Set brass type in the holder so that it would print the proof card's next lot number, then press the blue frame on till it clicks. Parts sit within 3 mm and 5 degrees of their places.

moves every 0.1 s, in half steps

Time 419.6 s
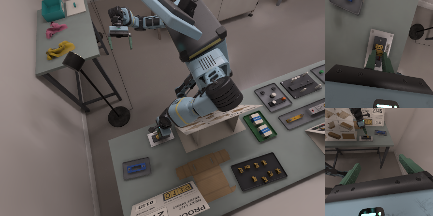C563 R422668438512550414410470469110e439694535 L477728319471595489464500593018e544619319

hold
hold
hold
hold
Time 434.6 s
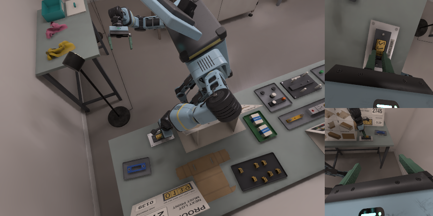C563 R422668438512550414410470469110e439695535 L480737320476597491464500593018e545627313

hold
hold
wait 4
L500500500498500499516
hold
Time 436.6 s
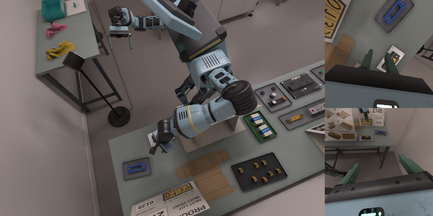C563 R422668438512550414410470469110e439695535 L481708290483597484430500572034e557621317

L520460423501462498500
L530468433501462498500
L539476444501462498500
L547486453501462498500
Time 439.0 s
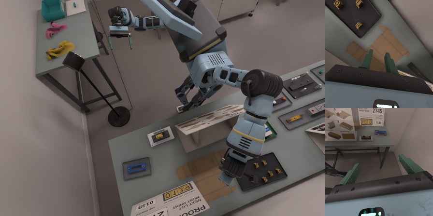C563 R422668438512550414410470469110e439695535 L565714259514598489441499419034e576616326

L562516494500464500500
L563514493500462500500
L563514493500462500500
L562514494500464500500
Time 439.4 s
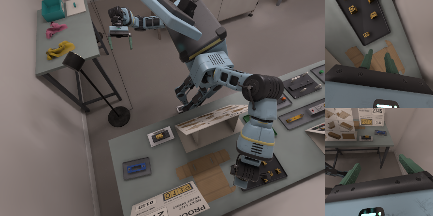C563 R422668438512550414410470469110e439695535 L578717258516599493466499406034e577619324

L562516494500464500500
L560514493500462500500
L560514493500462500500
L562514494500464500500
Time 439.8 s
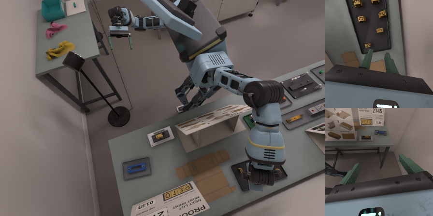C563 R422668438512550414410470469110e439695535 L592720256517599499494500400034e579623322

L562516494500464500500
L560516493500462500500
L560516493500462500500e519534487
L560514493500462500500
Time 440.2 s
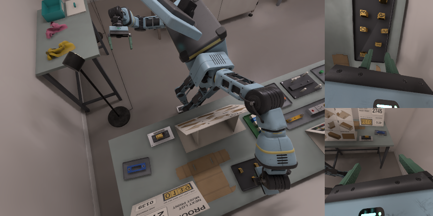C563 R422668438512550414410470469110e439695535 L605724255516599504523500403034e583630319

L558516493500464500500
L551522495500470500500
L537526497500478500500
L518530497
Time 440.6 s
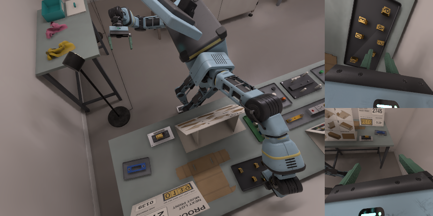C563 R422668438512550414410470469110e439695535 L615729254514599507542501409034e585639315

L506524499
L500510500498500499500
hold
hold
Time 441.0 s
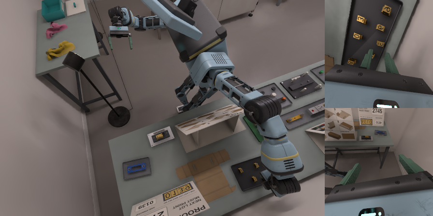C563 R422668438512550414410470469110e439694535 L615731254514599507543500409034e585641314

hold
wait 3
L507508504
L516518506500502500500
L519526508
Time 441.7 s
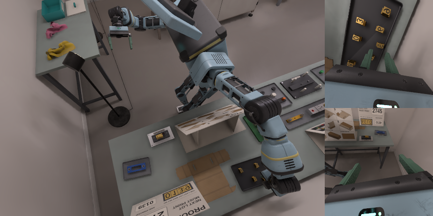C563 R422668438512550414410470469110e439694535 L617733254515599507542500409034e586642314

L519528508500502500500
L513528506
L506528502
L501522498
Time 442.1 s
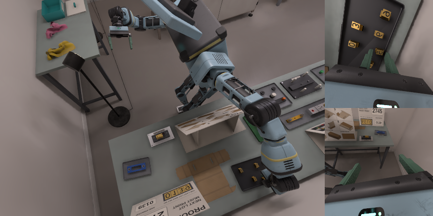C563 R422668438512550414410470469110e439694535 L620739256515599507541500409034e587646313

L498514499
L500506500
hold
hold
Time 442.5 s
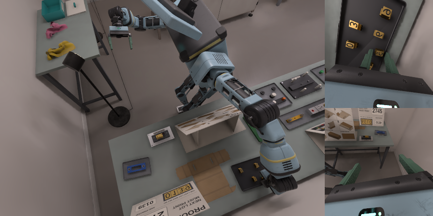C563 R422668438512550414410470469110e439694535 L620741255515599506541500409034e587647313

L500500500502500501478
hold
hold
hold
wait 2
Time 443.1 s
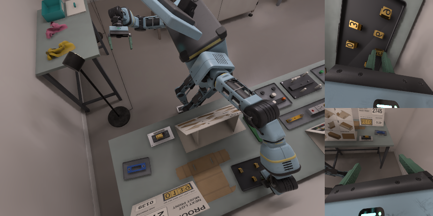C563 R422668438512550414410470469110e439694535 L620741255514599507541501409018e587648313

L500476500
L497450500500502500500
L483432502498506499500
L462430502500514500500e495440525
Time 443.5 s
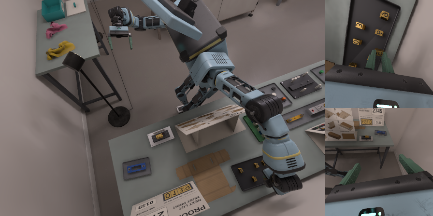C563 R423668437512550414410470469110e439694535 L617730255515599506538500407018e586641315

L435444500500524500500
L411464501500532500500
L398474501500536500500
L395474501502538501500
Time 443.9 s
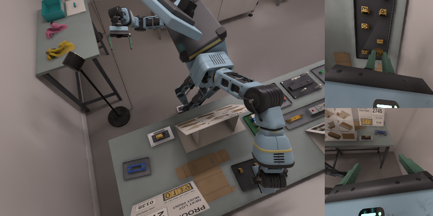C563 R422668437512550414410470469110e439695535 L597722256516599502514499401018e581628319

L395472501502538501500
L396472499500536500500
L396474499500536500500e472474508
L395476501500538500500e476478506
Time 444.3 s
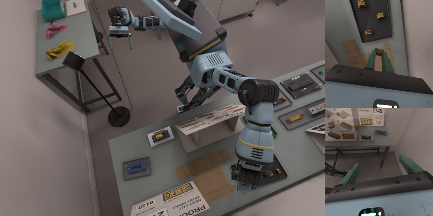C563 R422668438512550414410470469110e439694535 L574716256517599497485500401018e574621321

L397474502500538500500e472480505
L401474503500536500500e471484504
L404476506500536500500e473486504
L407478508500538500500
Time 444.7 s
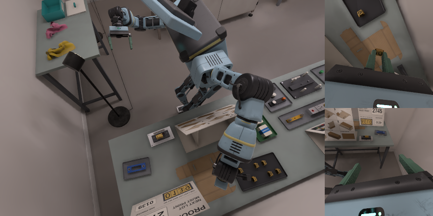C563 R422668438512550414410470469110e439694535 L552710257516598492458500409018e568617323

L413480511500538500500
L419480513498538499500
L423480517498538499500
L428482521498536499500
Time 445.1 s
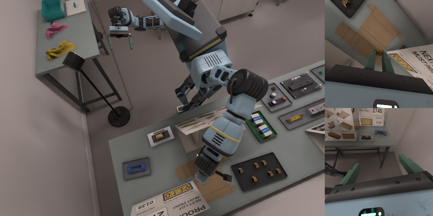C563 R422668437512550414410470469110e439694535 L535706261514598487433500425018e562614324

L432484522497536500500e506500502
L432486522497538500500e514506499
L435486521499538502500e508506496
L434484523498538499500e509508492
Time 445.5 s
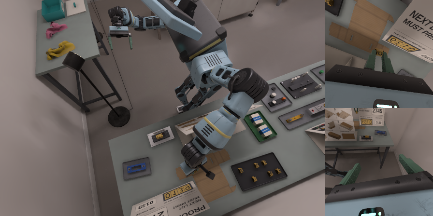C563 R423668437512550414410470469110e439695535 L520703265510598481415499448018e563614324

L434484523498536499500e502508491
L434486523497536500500e491504495
L434486523497538500500e486500498
L433484524497538500500
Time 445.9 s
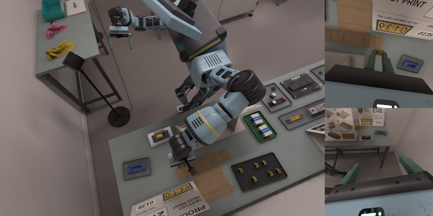C563 R422668437512550414410470469110e439695535 L506699271505597477403499474018e562615323

L435484524498538499500
L434486526498538499500
L435486524497536500500
L437488526497536500500
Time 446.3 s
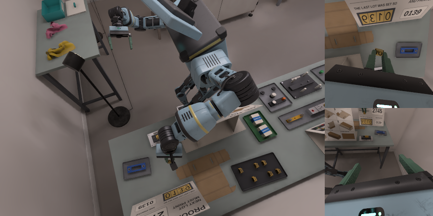C563 R422668437512550414410470469110e439694535 L492696276499597475400499502018e557615322

L443492528498538499500
L449498533501538498500
L459506536501538498500
L469514540500538500500
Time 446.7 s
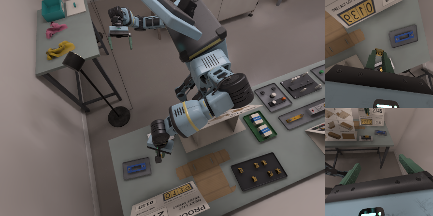C563 R422668437512550414410470469110e439694535 L481697284493597476405501531018e553616321

L478520545501536498500
L486526548503536497500
L495536553504538498500
L503542555504538498500
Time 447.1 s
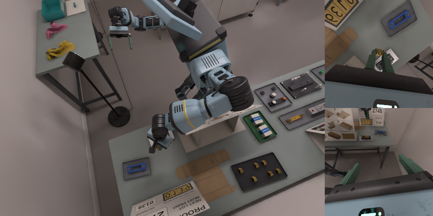C563 R422668438512550414410470469110e439694535 L479703295488597480418501557018e554618319

L509544557503536497500
L509544557503538497500
L509544557505538497500
L511546559505536497500
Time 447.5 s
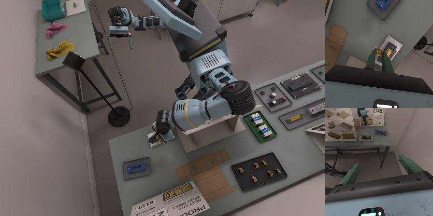C563 R422668438512550414410470469110e439694535 L481713308486598487437501578018e556621317

L511546559504536495500
L511546559504536495500
L509546552504532498500
L507546542504526498500
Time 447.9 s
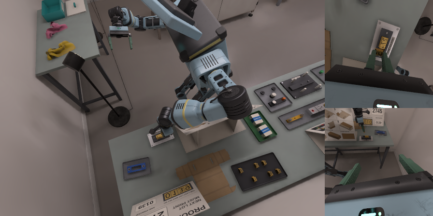C563 R422668438512550414410470469110e439694535 L484724319486599493459501591018e554625315

L504540524501516498500
L502532510500506500500
L502516501
L500504500
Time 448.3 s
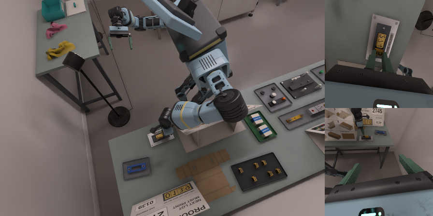C563 R422668437512550414410470469110e439694535 L484729322486599494464501593018e551627313

hold
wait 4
L500502500
L500506500
L500510500
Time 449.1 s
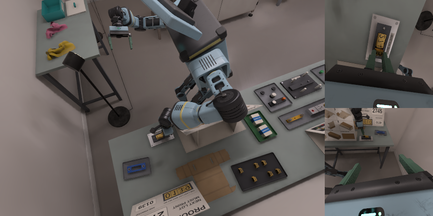C563 R422668438512550414410470469110e439694535 L484730322486599494463501593018e551628313

L501510498
L500510500
L500510500
L500510500
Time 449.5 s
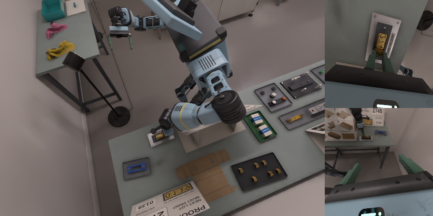C563 R422668438512550414410470469110e439694535 L484732321486599494464501593018e550629312

L500510500
L500510500
L500510500
L500510500
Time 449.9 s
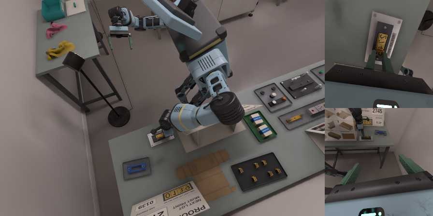C563 R422668438512550414410470469110e439694535 L484735321486599494464500593018e549630311

L500510500
L498510499
L500508500
L500506500
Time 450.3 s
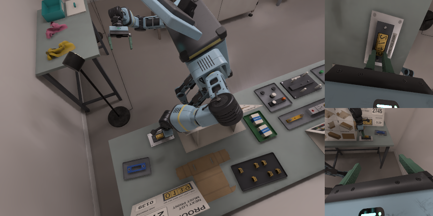C563 R422668438512550414410470469110e439694535 L484737321486599494463501593018e547631311

L500504500
hold
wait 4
L500500500500502500516
hold
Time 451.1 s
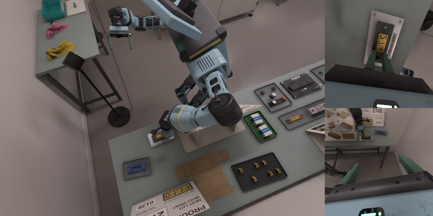C563 R422668438512550414410470469110e439694535 L484737321486599494464501593022e547631311

hold
hold
L500488500
L500466500
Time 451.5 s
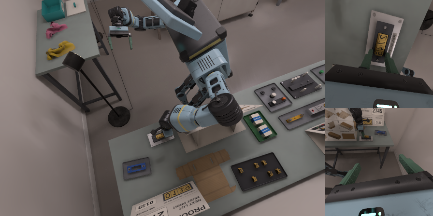C563 R422668437512550414410470469110e439695535 L484736321486599494464500593034e548631311

L496448489
L486440470502504501500
L471446447500506503524
L461460425499508504500
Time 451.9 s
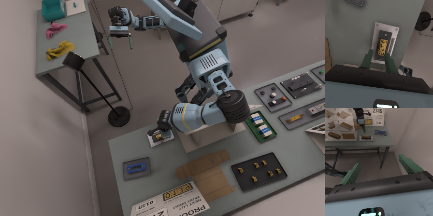C563 R423668438512550414410470469110e439694535 L480724315484599495467500594036e554629312

L457470414498510506500
L454474412498512506500
L451480415496512505500
L444488414498510506500
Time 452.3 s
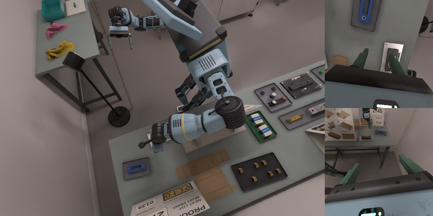C563 R423668437512550414410470469110e439694535 L470718296479598495475500597058e552635309

L439500420498506506500
L431512427496504507500
L426522436496504507500
L424532441498504509500
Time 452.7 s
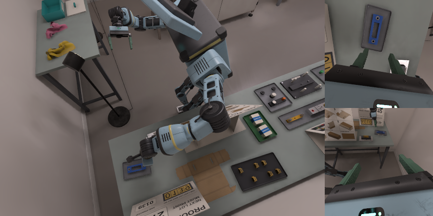C563 R422668437512550414410470469110e439694535 L455720280475597495479500598058e537641308

L432536451496502507500
L444538461496500507500
L464536475
L483534489
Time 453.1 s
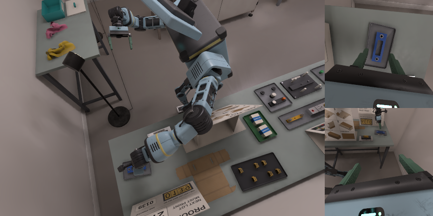C563 R422668437512550414410470469110e439694535 L443728272470595495480499598058e523649309

L494524498
hold
hold
L500500500
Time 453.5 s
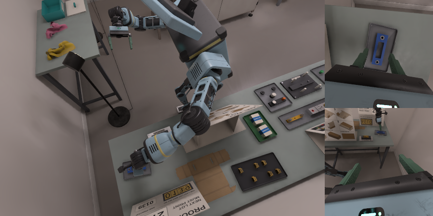C563 R422668438512550414410470469110e439694535 L442731271470595494480500598058e522651309

hold
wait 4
L493514502
L487528503
L487540503500498500500
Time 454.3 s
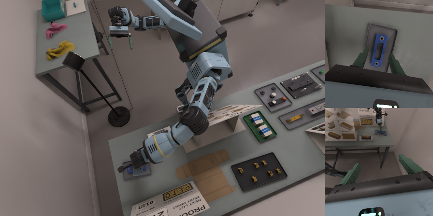C563 R423668438512550414410470469110e439694535 L441734272470595494480500598058e520653309

L492540501
L496532502
L499522502
hold
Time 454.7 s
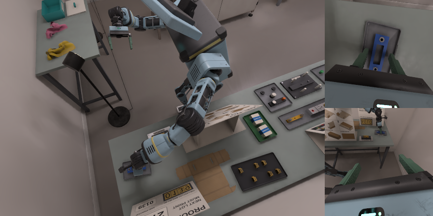C563 R422668438512550414410470469110e439694535 L440741272470595494479500598058e517656309

L500502500
hold
L501500498500500500469
hold
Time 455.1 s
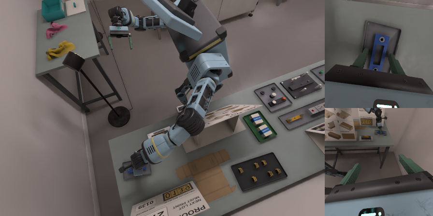C563 R422668438512550414410470469110e439694535 L440742272470595494479500598052e517657309

hold
hold
hold
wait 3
L499478502
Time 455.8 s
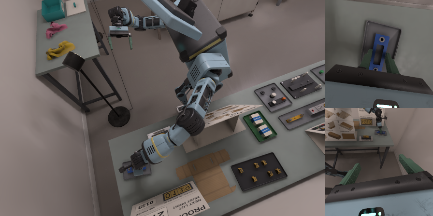C563 R422668438512550414410470469110e439694535 L440741272470595494479500598037e517657309

L502452504
L509436520499494502500
L520440545500488500500
L530456570500482500500
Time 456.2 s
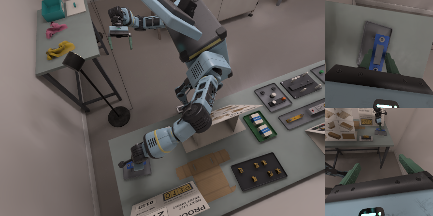C563 R422668437512550414410470469110e439694535 L443729279470595491473500596037e523646310

L540478586501478498500
L551490592501480498500e537434518
L559494588501488498500e537438521
L567498582
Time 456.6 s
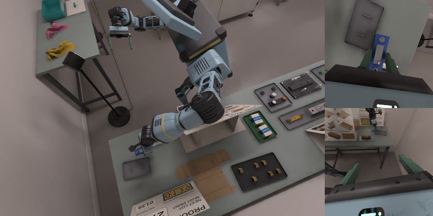C563 R422668438513550414410470469110e439695535 L455727298471595488461500592037e531631314

L572500576
L576504574500502500500e545462514
L575504573500504500500e556482502
L562510563501504498500e548496496
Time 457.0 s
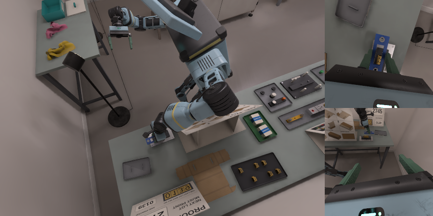C563 R423668438513550414410470469110e439694535 L472727314471595488463501593037e541622317

L550516550501504498500e527500499
L528524529
L509526511
L502518501
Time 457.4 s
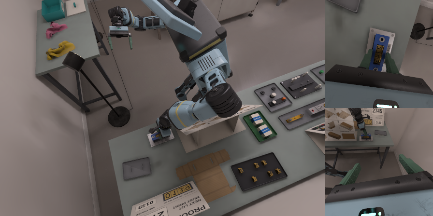C563 R422668438512550414410470469110e439695535 L477732319472595489464500593037e544623316

L500506500
hold
hold
hold
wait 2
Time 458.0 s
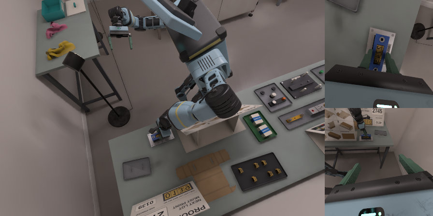C563 R422668437512550414410470469110e439695535 L477732319472595489464500593037e544623316

L500500500
L501504498
L501508498
L500508500
L500506500
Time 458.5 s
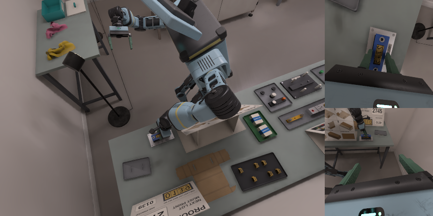C563 R422668437512550414410470469110e439695535 L477734319471595489464501593037e543624315

L500508500
L500510500
L500510500
L500508500
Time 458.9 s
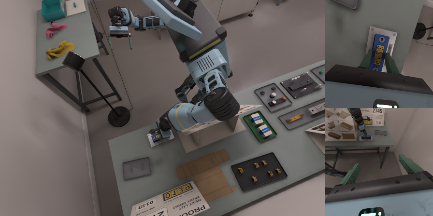C563 R422668438512550414410470469110e439695535 L477736319472595489464501593037e543626314

L500508500
L500506500
L500506500
L500508500
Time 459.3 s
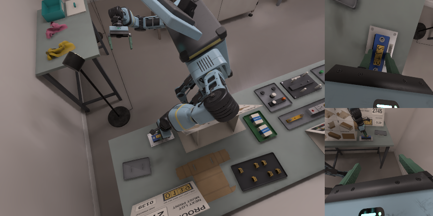C563 R423668438512550414410470469110e439695535 L477737319471595488464501593037e543627313

L500510500
L500510500
hold
hold
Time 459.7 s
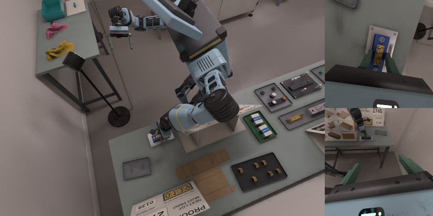C563 R423668438512550414410470469110e439695535 L477737319471595488464501593037e543628313

L500506500e494500501
L500504500e493498502
L500500500
L500498500
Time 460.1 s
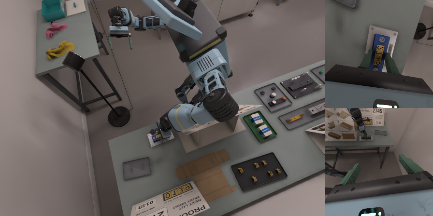C563 R422668438512550414410470469110e439695535 L477737319471595488464501593037e542627314

hold
hold
L500498500500500500521
hold
hold
